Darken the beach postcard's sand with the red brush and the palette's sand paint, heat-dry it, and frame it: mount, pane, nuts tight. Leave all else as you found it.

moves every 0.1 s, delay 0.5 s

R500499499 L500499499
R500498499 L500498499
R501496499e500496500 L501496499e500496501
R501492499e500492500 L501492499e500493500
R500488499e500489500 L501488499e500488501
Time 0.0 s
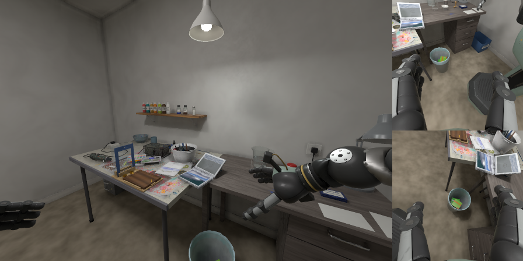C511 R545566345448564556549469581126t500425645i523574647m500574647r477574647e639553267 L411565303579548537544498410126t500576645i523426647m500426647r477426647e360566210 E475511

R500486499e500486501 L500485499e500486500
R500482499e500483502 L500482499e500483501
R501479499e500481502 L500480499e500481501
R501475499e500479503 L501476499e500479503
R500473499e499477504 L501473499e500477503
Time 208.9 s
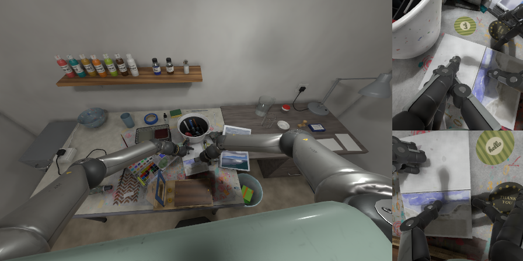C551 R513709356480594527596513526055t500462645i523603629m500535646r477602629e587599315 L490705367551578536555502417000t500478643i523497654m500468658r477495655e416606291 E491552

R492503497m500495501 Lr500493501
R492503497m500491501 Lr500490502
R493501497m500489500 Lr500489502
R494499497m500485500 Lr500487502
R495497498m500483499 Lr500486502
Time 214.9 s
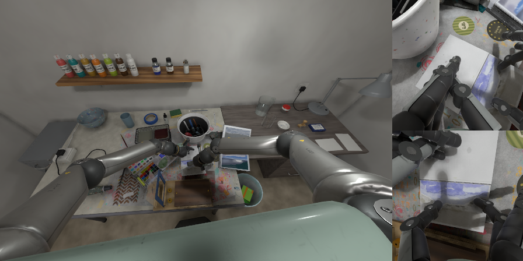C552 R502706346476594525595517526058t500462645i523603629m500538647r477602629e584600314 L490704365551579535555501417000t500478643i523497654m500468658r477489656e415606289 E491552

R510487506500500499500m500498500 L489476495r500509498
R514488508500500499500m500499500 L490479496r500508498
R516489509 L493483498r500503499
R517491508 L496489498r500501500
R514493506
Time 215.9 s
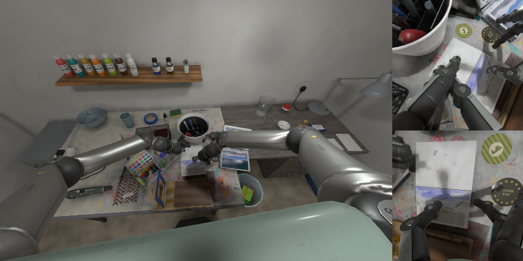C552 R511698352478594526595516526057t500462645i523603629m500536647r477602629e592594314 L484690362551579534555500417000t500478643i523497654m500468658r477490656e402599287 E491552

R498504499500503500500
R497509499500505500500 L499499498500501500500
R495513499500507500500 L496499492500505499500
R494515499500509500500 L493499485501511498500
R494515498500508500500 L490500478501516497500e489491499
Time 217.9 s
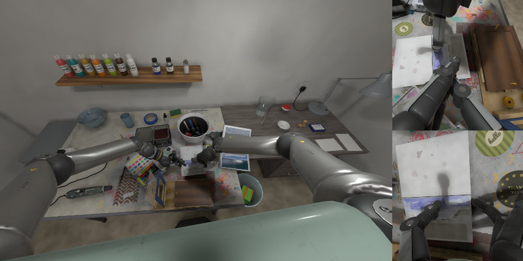C552 R509709353483594530598514511055t500462645i523603629m500535645r477602629e585601313 L479697337570572496494500400000t500478643i523497654m500468658r477491656e399596288 E491552

L500506499
Rm500503503 L500505500
Rm500503503 Lr500498500
Rm500503503 Lr500498500
hold
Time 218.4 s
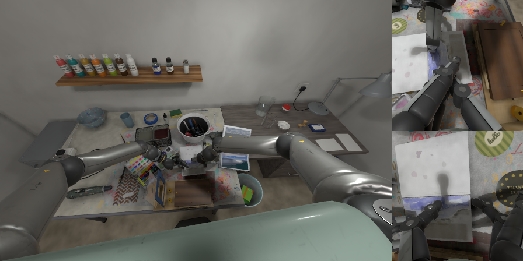C552 R509709353484594530598514511055t500462645i523603629m500535646r477602629e585601313 L481703336570572496494500400000t500478643i523497654m500468658r477491656e404600288 E491552

Rm500504503
Lr500497501
R498506498
R497505498m500504502
R496504498
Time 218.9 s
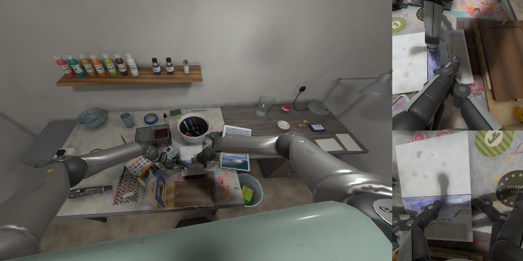C551 R509709353484594530598513511055t500462645i523603629m500535647r477602629e584601314 L481703337570572497494501400000t500478643i523497654m500468658r477492655e404600289 E491552

R496502498 Lr500496501
R496501498
R497499498m500499501 Lr500495501
R498498498m500497500
R499496499m500495500 Lr500494501
R500494499m500495499
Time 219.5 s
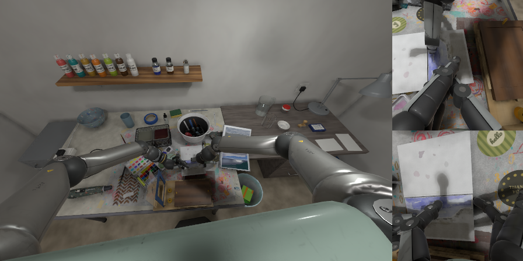C552 R508708353484594530598514511060t500462645i523603629m500540648r477602629e584601314 L481703337570572496494501400000t500478643i523497654m500468658r477493655e404600289 E491552

R499494499m500494499 Lr500493501
R499495500500500501500
R500495500m500499499
R500494500500500502500
R499493499500500504500 Lr500494502
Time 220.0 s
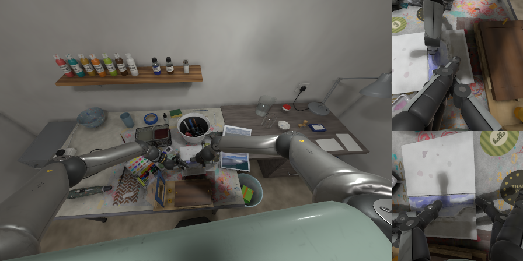C552 R507706352482594529598515511058t500462645i523603629m500538648r477602629e585600313 L482703336570572496494501400000t500478643i523497654m500468658r477493655e404600288 E491552

R499493499499500506500
R499493499499500508500
R500492500499500509500
R500492499499500510500 Lr500493501
R501492499499500512500 Lr500492501
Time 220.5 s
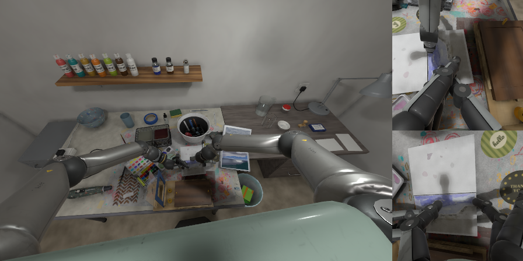C552 R507704352479593529598518511055t500462645i523603629m500535647r477602629e587599313 L482703336570572496494501400000t500478643i523497654m500468658r477492655e404600288 E491552

R501493499499500512500
R500493500499500511500
R498492499499499511500 Lr500494501
R499492499499500511500
R499493499499500510500 Lr500495501
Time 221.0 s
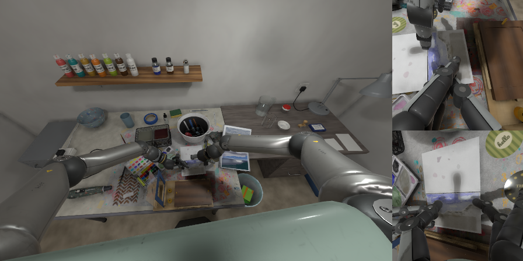C552 R506700352463589527593536511056t500462645i523603629m500535647r477602629e596598310 L482703336570572496494501400000t500478643i523497654m500468658r477492655e404600288 E491552

R499494499499500508500
R497493499499500508500 Lr500495502
R497493499499500507500
R496495499499500506500
R494497499500500505500 Lr500492502
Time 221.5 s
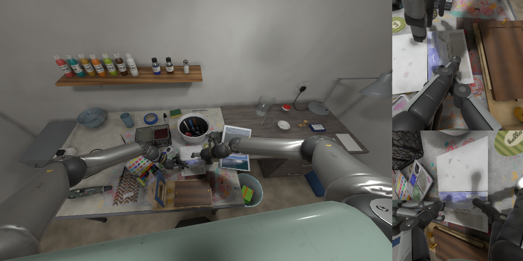C552 R505696352446580525584553510056t500462645i523603629m500536647r477602629e603598306 L481703336570572496494501400000t500478643i523497654m500468658r477492655e404600288 E491552

R494500499500500503500
R495502499500500500500 Lr500491502
R496505499500500498500
R497506499501500496500 Lr500489502
R498507499501500493500 Lr500490502
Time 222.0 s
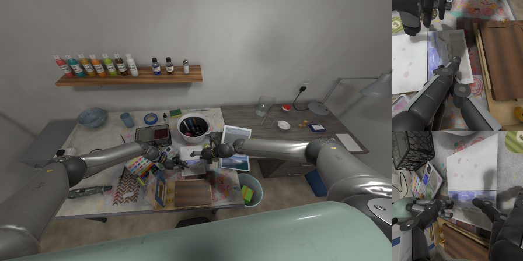C552 R503693352437574524577563509056t500462645i523603629m500536647r477602629e605598304 L481703336570572496494501400000t500478643i523497654m500468658r477492655e404600288 E491552

R498507499501500489500 Lr500489502
R498506500501500485500
R499504500502500486500
R499503499502500489500 Lr500487502
R500502498501500493500 Lr500489501
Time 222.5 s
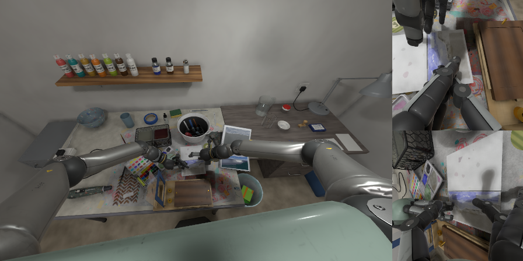C552 R501696352441577524580559510056t500462645i523603629m500536647r477602629e602600305 L481703336570572496494501400000t500478643i523497654m500468658r477492656e404600288 E491552

R500500500
hold
Lr500492501
Lr500493501
Lr500492501
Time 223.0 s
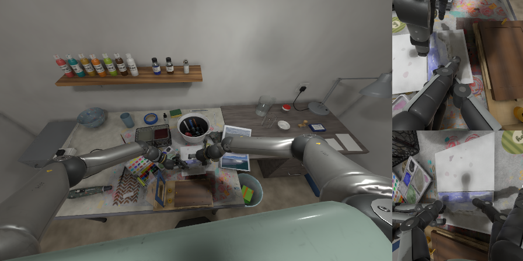C552 R501698351458587527591541511056t500462645i523603629m500536647r477602629e595599310 L482703336570572496494501400000t500478643i523497654m500468658r477491656e404600288 E491552

Lr500493502
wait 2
R504502501500500496500
R509505501501500491500 Lr500493502
R512507501501500487500
R513509500501500486500
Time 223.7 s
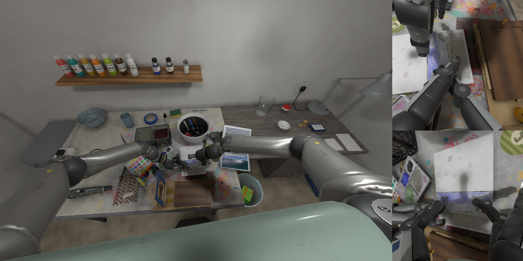C552 R501698351458587527591540511056t500462645i523603629m500536647r477602629e595599310 L482703336570572496494501400000t500478643i523497654m500468658r477490654e404600288 E491552

R512511500501500488500 Lr500491502
R510513501501500491500
R505511500501500495500
R503510500501500497500 Lr500493501
R501509499
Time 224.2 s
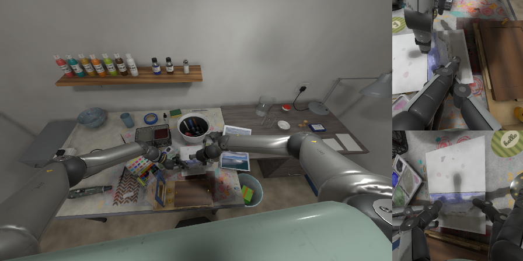C552 R505701352471592528596527511056t500462645i523603629m500536647r477602629e590599313 L481703336570572496494501400000t500478643i523497654m500468658r477491655e404600288 E491552

R499507499 Lr500493501
R497503499 Lr500491501
R496501499
R496500499
R497499499 Lr500494501
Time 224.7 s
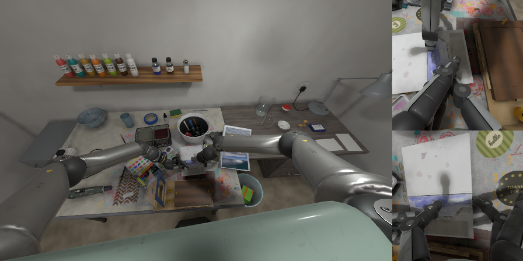C552 R509707353482594529598516512056t500462645i523603629m500536647r477602629e586600313 L482703336570572496494501400000t500478643i523497654m500468658r477491656e404600288 E491552

R498498499
R499496499
R499496499m500497500
R499496499
R500497499m500497500 Lr500494502
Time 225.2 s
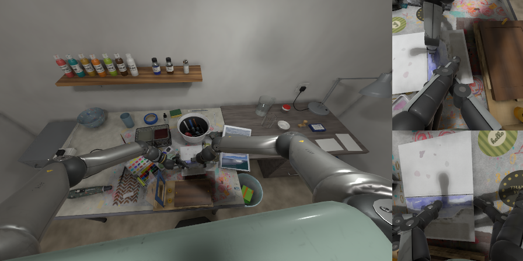C552 R508708353483594529598515512058t500462645i523603629m500537646r477602629e584601313 L481703336570572496494501400000t500478643i523497654m500468658r477490655e404600288 E491552

R500497500
Rm500499500
Rm500501500 Lr500493501
Lr500492501
Lr500493501
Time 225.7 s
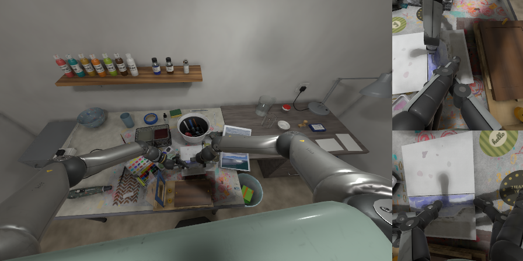C552 R507707352482594529598515512056t500462645i523603629m500536647r477602629e585600313 L482703336570572496494501400000t500478643i523497654m500468658r477490655e404600288 E491552

hold
hold
R503500499
R505501500
R505503500 Lr500494502
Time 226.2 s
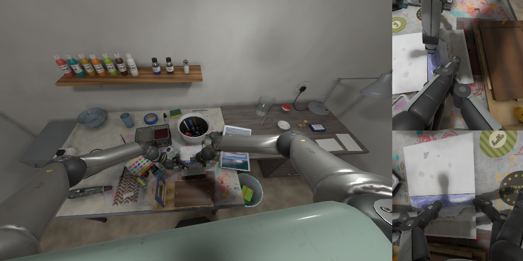C552 R507706353482594529598515512056t500462645i523603629m500536647r477602629e585600313 L482703336570572496494501400000t500478643i523497654m500468658r477490655e404600288 E491552

R503504500
R501505499
R499505499 Lr500493501
R498504499
R497503499
R495503499
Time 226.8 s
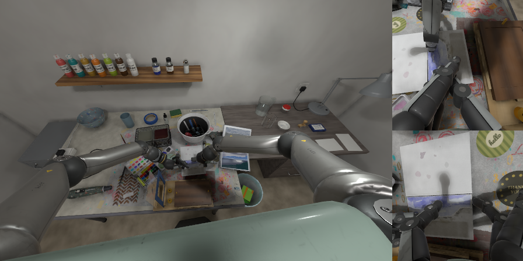C552 R509707353482594529598515512056t500462645i523603629m500536647r477602629e586600313 L481703336570572496494501400000t500478643i523497654m500468658r477490656e404600288 E491552

R494502498m500499501
R494502498 Lr500494501
Rm500496501
R497503499 Lr500494502
Rm500493501 Lr500495502
